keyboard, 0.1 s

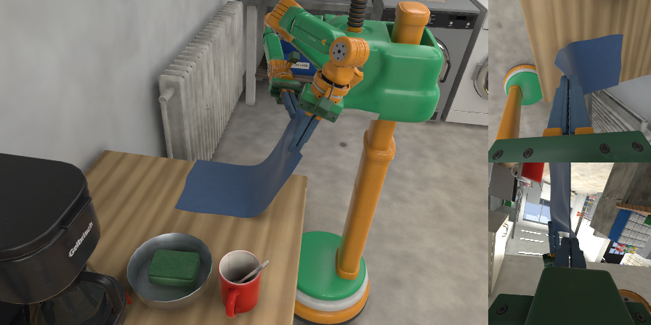R 132 475 834, 13 11 -99, 97 21 15, 2. L 113 460 665, -33 94 6, -92 -34 18, 2. Camera 1516, 0 60 80, 100 -1 0

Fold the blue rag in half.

R> a10 r3 w2 k1 e1 l4 x2 L> a9 r4 w2 x2
